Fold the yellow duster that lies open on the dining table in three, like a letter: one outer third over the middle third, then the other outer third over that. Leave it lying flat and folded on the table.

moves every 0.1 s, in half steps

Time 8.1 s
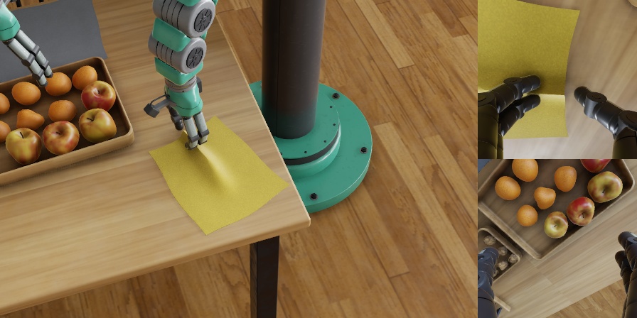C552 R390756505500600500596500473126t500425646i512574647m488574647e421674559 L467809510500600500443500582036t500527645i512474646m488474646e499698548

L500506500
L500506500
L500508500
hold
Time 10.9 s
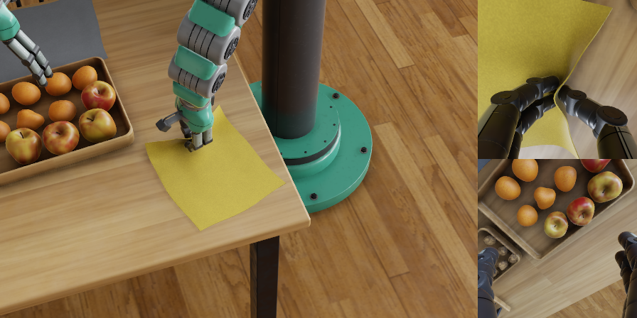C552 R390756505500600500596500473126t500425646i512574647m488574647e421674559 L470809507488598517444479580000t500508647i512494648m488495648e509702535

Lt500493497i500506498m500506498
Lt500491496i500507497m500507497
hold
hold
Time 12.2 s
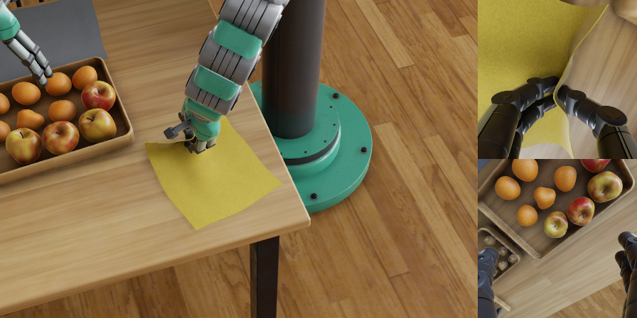C552 R390756505500600500596500473126t500425646i512574647m488574647e421674559 L471807505475591532448459575000t500507646i512495648m488495647e516705526

L511492490528500524500
L508490485526500524500
L510490486528500524500
L512494484528500524500
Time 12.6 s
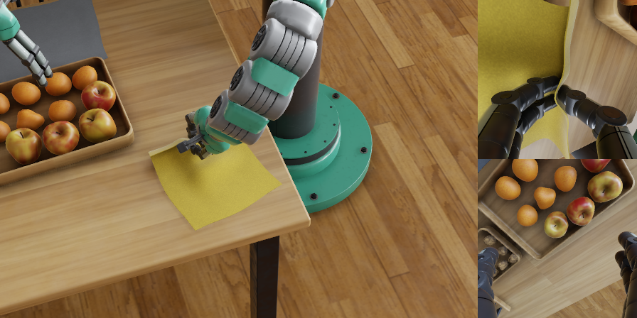C552 R390756505500600500596500473126t500425646i512574647m488574647e421674559 L472804502460577549457437565000t500507646i512495648m488495647e526715516

L515496479528500522500
L518504475521500519500
L522508470514500514500e539566464
L520512473509500507500e535552466
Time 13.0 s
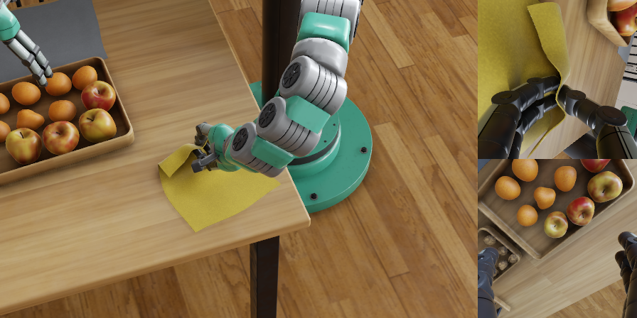C552 R390756505500600500596500473126t500425646i512574647m488574647e421674559 L477804497452565559465424555000t500507646i512495648m488495647e534730508

L517512477e529538475
L513516482e522528482
L510514486e517520489
L505506493
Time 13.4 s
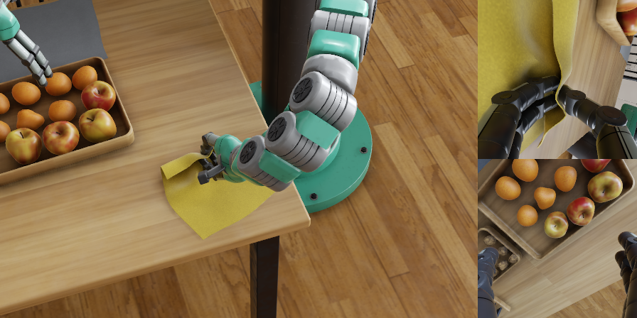C552 R390756505500600500596500473126t500425646i512574647m488574647e421674559 L479807494452564560466424555000t500507646i512495648m488495647e538737504

L501502496
hold
hold
hold
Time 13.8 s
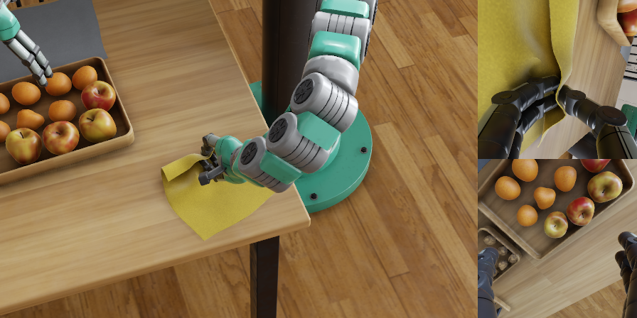C552 R390756505500600500596500473126t500425646i512574647m488574647e421674559 L479807494452564560466424555000t500507646i512495648m488495647e539738503

hold
hold
hold
hold
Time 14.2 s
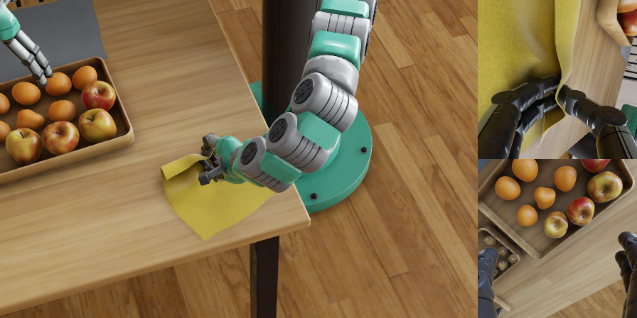C552 R390756505500600500596500473126t500425646i512574647m488574647e421674559 L479807494452564560466424555000t500507646i512495648m488495647e539738503

hold
hold
hold
hold
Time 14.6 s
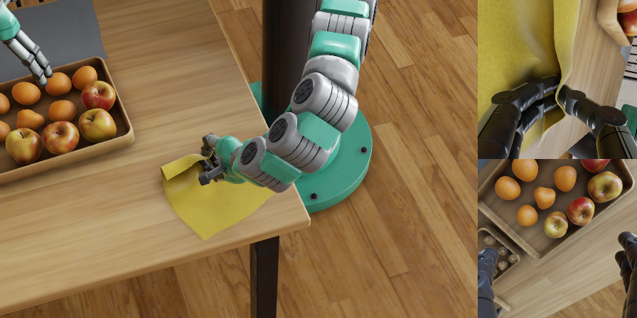C552 R390756505500600500596500473126t500425646i512574647m488574647e421674559 L479807494452564560466424555000t500507646i512495648m488495647e539738503

hold
hold
L500498500t500493496m500506497
Lt500498498i500501498m500501498
L502496498t500507499i500493499m500492499
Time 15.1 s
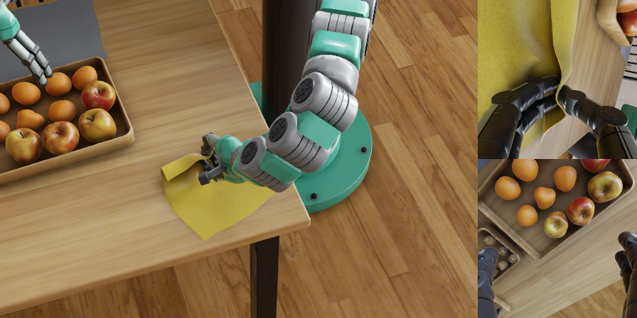C552 R390756505500600500596500473126t500425646i512574647m488574647e421674559 L479807494452564560466424555000t500507646i512495647m488495647e539737503

L503496495t500511500i500488500m500487500
L507494491493500495500t500512500i500487500m500487500
L510492486486500488500t500507500i500492500m500492500
L513486480477500479500m500497500
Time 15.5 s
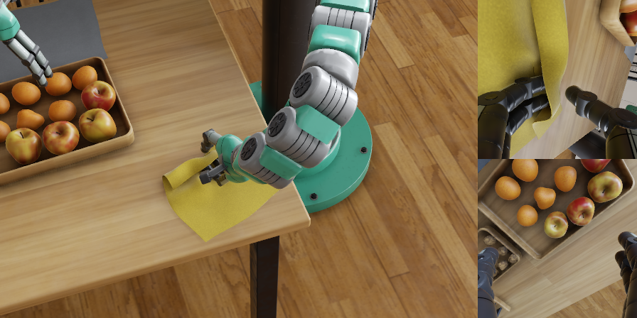C552 R390756505500600500596500473126t500425646i512574647m488574647e421674559 L480806492454569556463428558018t500518645i512483647m488483646e538733504

L514482475465504473500
L510476484451520473500
L503466495440540477500
L493470509439564483500
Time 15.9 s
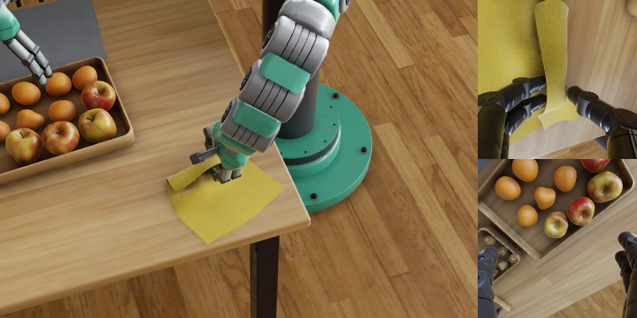C552 R390756505500600500596500473126t500425646i512574647m488574647e421674559 L483801488474590534463458583020t500519645i512482646m488482647e529712514

L489476518443582487500
L485486523450594490500
L485494523458598490500
L485504521470602491500
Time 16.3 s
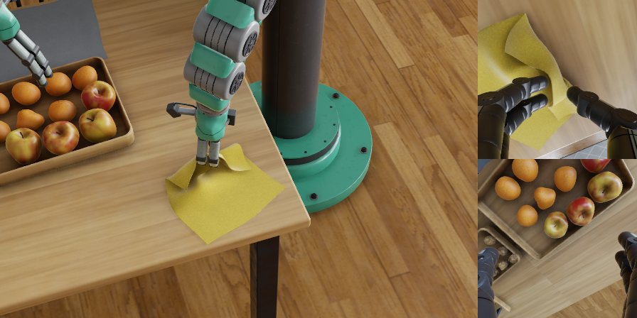C552 R390756505500600500596500473126t500425646i512574647m488574647e421674558 L480798491495600507524495597020t500519645i512482646m488482647e515698532

L487508520483602493500
L490510512491590497500
L495510507498572498500
L497508505500540500500
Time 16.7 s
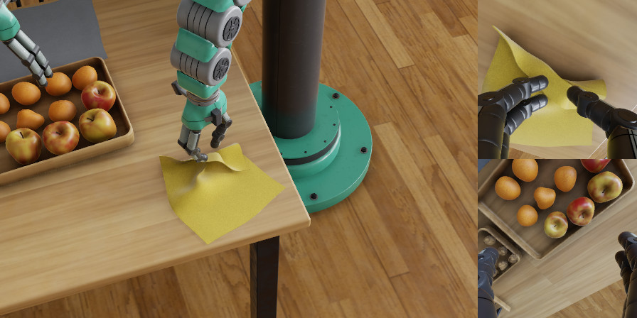C552 R390756505500600500596500473126t500425646i512574647m488574647e421674559 L479800494500600500578500562020t500519645i512482646m488482647e510698538

L498504502502514500500
hold
L500500500500500500500
hold
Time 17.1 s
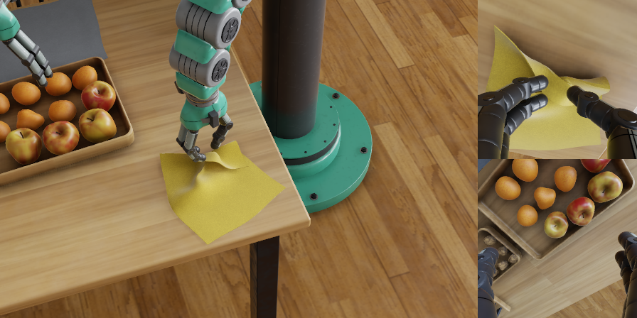C552 R390756505500600500596500473126t500425646i512574647m488574647e421674559 L478801494500600500582500557020t500519645i512482646m488482647e510698538

hold
hold
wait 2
L503496491500502500500t500505500i500495500m500495500
L505494483500504500500t500511500i500489500m500489500
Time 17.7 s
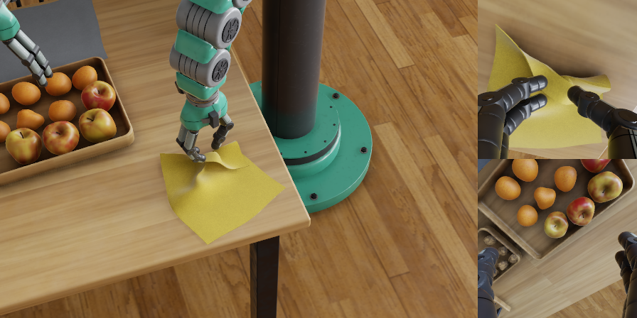C552 R390756505500600500596500473126t500425646i512574647m488574647e421674559 L479800493500600500583500556024t500521645i512480647m488480647e511698538

L508496472500508500500t500516500i500484500m500484500
L511498466500512500500t500518500i500482500m500482500
L512500462500514500500t500518500i500481500m500482500
L510500460500514500500t500516500i500483500m500483500
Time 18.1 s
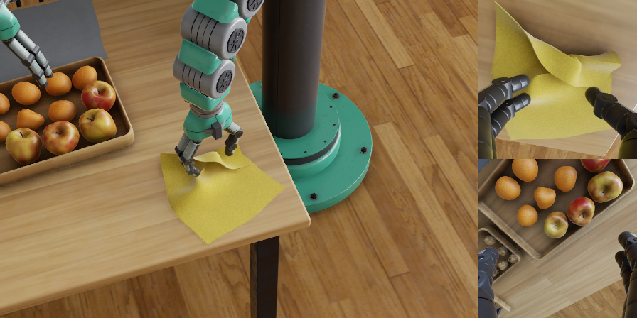C552 R390756505500600500596500473126t500425646i512574647m488574647e421674559 L481800486500600500587500549066t500542646i512459647m488460647e514701532

L511506464500512500500i500489500m500489500
L510514472500510500500
L505514479498508502500
L503514483
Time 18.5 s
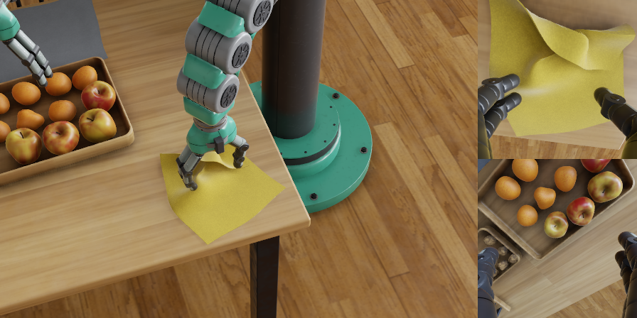C552 R390756505500600500596500473126t500425646i512574647m488574647e421674559 L483802480500600500591500543081t500550646i512452647m488452647e516706527

L503520491498502502500
L500524498498502502500
L500524500
L500522500
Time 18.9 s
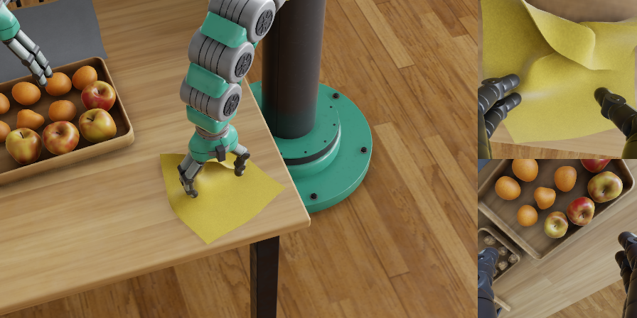C552 R390756505500600500596500473126t500425646i512574647m488574647e421674559 L483807479499600500591501542081t500550646i512452647m488452647e517709526

L500520502
L500516502
L500512500
hold
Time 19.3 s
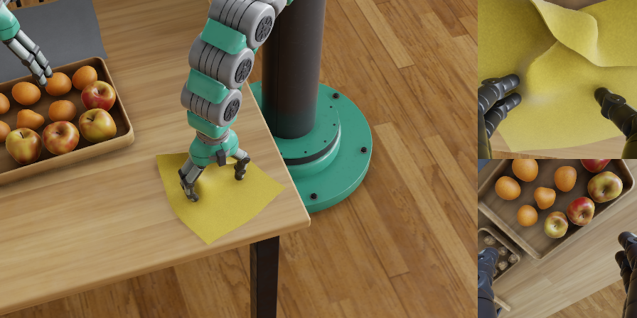C552 R390756505500600500596500473126t500425646i512574647m488574647e421674559 L483810479499600500591501542081t500550646i512451647m488452647e516711525

L500504500
hold
hold
hold
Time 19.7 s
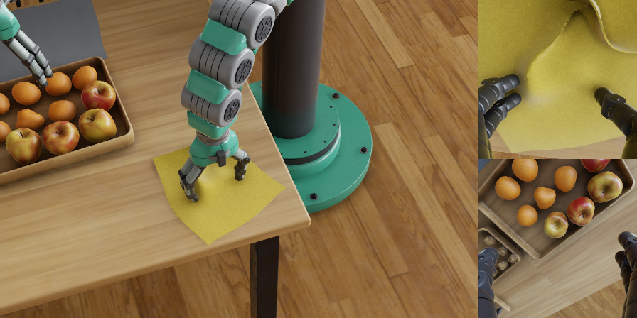C552 R390756505500600500596500473126t500425646i512574647m488574647e421674559 L483810479499600500591501542081t500550646i512451647m488452647e516711525

hold
hold
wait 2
Lm500499500
Lt500504500i500495500m500495500
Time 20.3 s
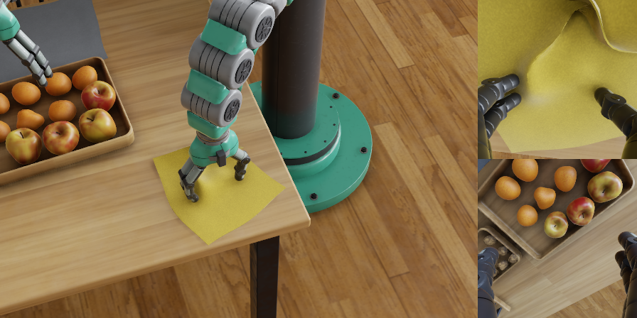C552 R390756505500600500596500473126t500425646i512574647m488574647e421674559 L483810479499600500591501542082t500550646i512451647m488451647e516711525

Lt500512499i500488499m500488499
Lt500519499i500481499m500481499
Lt500526497i500480499m500478498
Lt500522497i500487500m500483499
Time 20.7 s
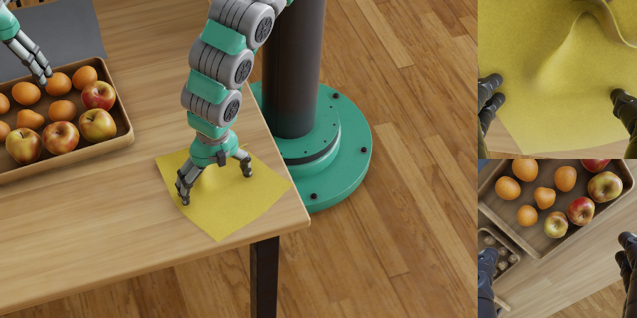C552 R390756505500600500596500473126t500425646i512574647m488574647e421674559 L483810479499600500591501542125t500573644i512431646m488430646e516711525

L500500500t500511498i500495500m500494500
Lt500499501m500501501
Lt500494502
Lt500494502
L498500500
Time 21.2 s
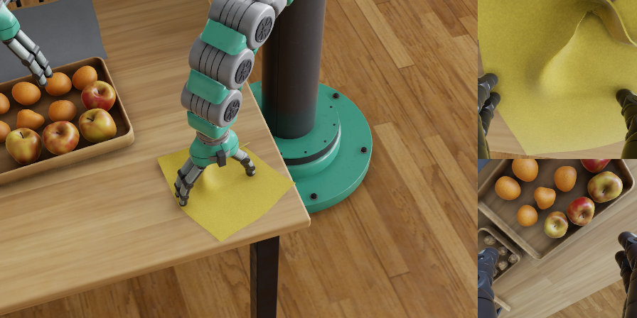C552 R390756505500600500596500473126t500425646i512574647m488574647e421674559 L483810479499600500591501542126t500574645i512428646m488428646e516711525

L496500503500502500500
L495500507500504500500m500501500
L495500509500504500500
L495500509500504500500t500499501
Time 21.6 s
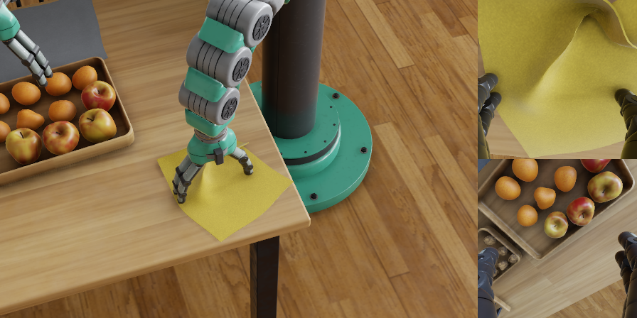C552 R390756505500600500596500473126t500425646i512574647m488574647e421674559 L482810481499600500592501539126t500573645i512428646m488429646e516711526

L495500507500506500500t500499501
L495500507500506500500
L495502507
L497502507500502502500
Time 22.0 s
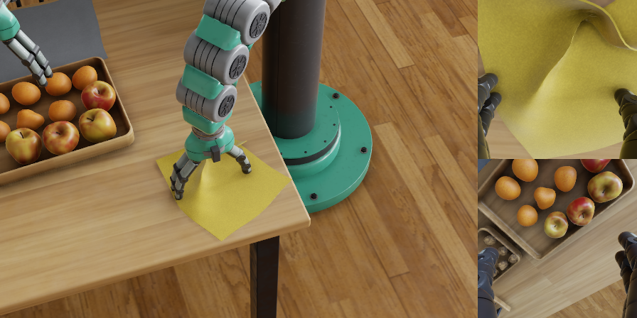C552 R390756505500600500596500473126t500425646i512574647m488574647e421674559 L481810482499600500593501536126t500573646i512428646m488429646e515711527

L497500505
Lt500498500
L500502500500500500500
hold
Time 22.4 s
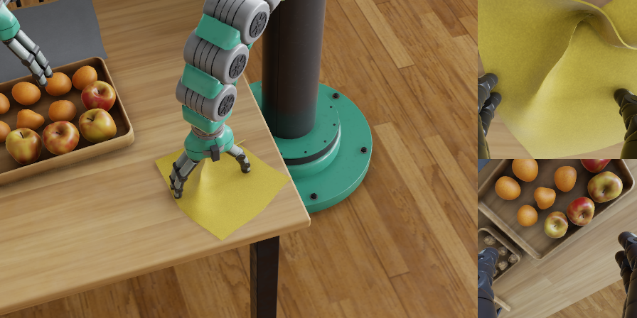C552 R390756505500600500596500473126t500425646i512574647m488574647e421674559 L480810483499600500593501536126t500572645i512428646m488429646e515710527

Lt500499501
hold
hold
hold
L500488500t500495499i500506500m500506500
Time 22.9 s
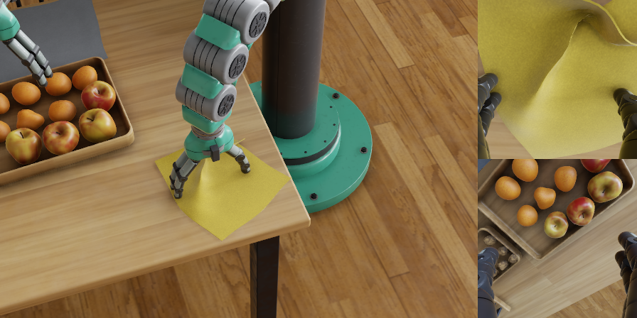C552 R390756505500600500596500473126t500425646i512574647m488574647e421674559 L481810483499600500593501536126t500572646i512429646m488429646e515710527

L498472500500500498500t500489499i500512500m500512500
L496460503500496498500t500490499i500512500m500512500
L493456507500490500500t500491500i500512500m500512500
L486460512500468500500t500494500i500512500m500512500
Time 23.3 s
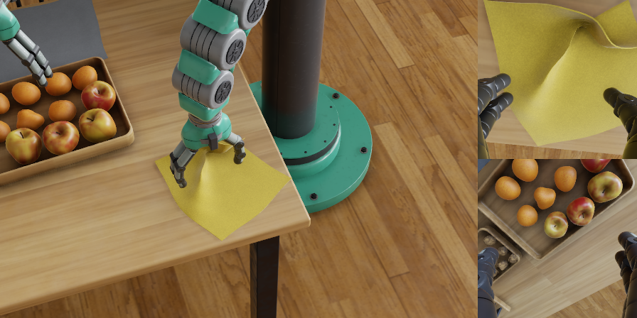C552 R390756505500600500596500473126t500425646i512574647m488574647e421674559 L479802483499600499591501542098t500559646i512444647m488444647e514705529

L476468518502446500500t500495500i500512500m500512500
L470482525502428500500t500494500i500512500m500512500
L466492528500420500500t500493500i500512500m500512500
L466498528500416498500t500492500i500512500m500512500
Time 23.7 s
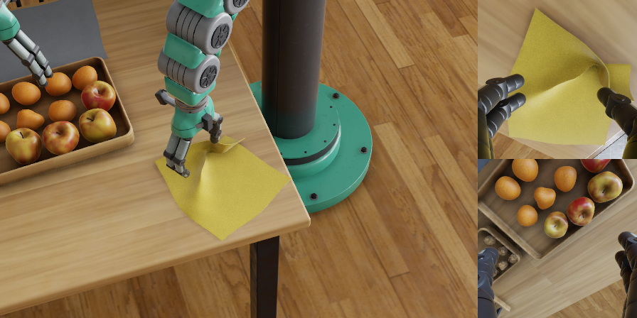C552 R390756505500600500596500473126t500425646i512574647m488574647e421674559 L474798488499600500563501578080t500553646i512456647m488457647e509701533

L464500530500416500500t500491500i500512500m500512500
L464502530500418500500t500491500i500511500m500511500
L466502530500420500500t500491500i500505500m500505500
L470504525500430500500t500491500i500504500m500504500
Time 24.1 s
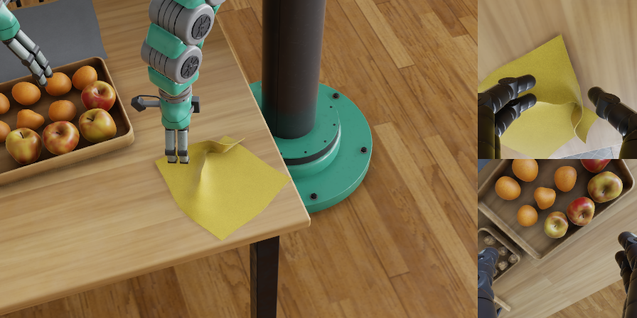C552 R390756505500600500596500473126t500425646i512574647m488574647e421674559 L466798495500600500501500600055t500541646i512469647m488469647e503700538

L475504522500440500500t500488500
L482502515500456500500t500498500i500503500m500503500
L489502510500472500500t500492498i500508498m500508498
L497502505500486500500t500496500i500501500m500500499
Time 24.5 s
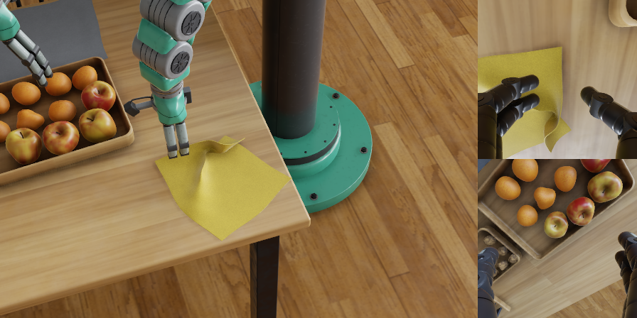C552 R390756505500600500596500473126t500425646i512574647m488574647e421674559 L462799498500600500472500596042t500533645i512474646m488474646e500700540

L498500502t500493499i500503499m500503499
Lt500499501i500497501m500496501
hold
L500502498t500499501i500499501m500499501
L506510497500498500500t500496500i500502500m500503500
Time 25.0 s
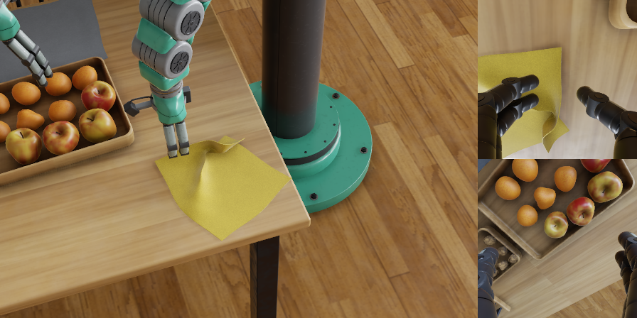C552 R390756505500600500596500473126t500425646i512574647m488574647e421674559 L462799498500600500471500596041t500530646i512472647m488472647e500701540

L512522498500496500500t500498500i500501500m500501500
L512528498500492500500
L510530498500492500500
L506530499
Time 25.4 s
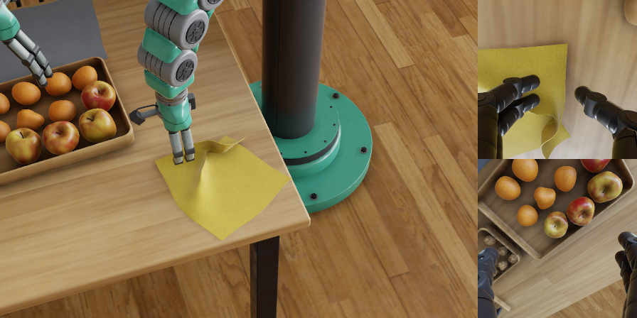C552 R390756505500600500596500473126t500425646i512574647m488574647e421674559 L464804497500600500467500594038t500528646i512473647m488473647e500703539

L504528501500498500500
L502522502
L502514500
L500508500
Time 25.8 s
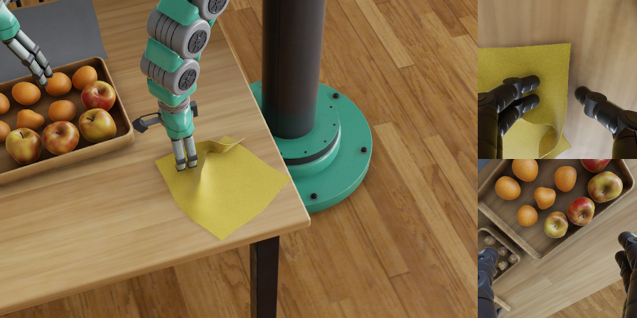C552 R390756505500600500596500473126t500425646i512574647m488574647e421674559 L465809497500600500466500594038t500528646i512473647m488473647e500706538

L500504500
L500502500
hold
hold
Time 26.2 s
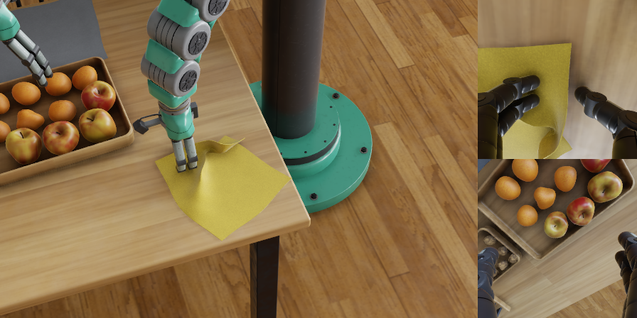C552 R390756505500600500596500473126t500425646i512574647m488574647e421674559 L465810497500600500466500594038t500528646i512473647m488473647e500706538

L500500498496500499500t500495500i500505500m500505500
L502500498494500499500
L501500496496500499500t500494500i500505500m500505500
L501502494t500494500i500505500m500505500
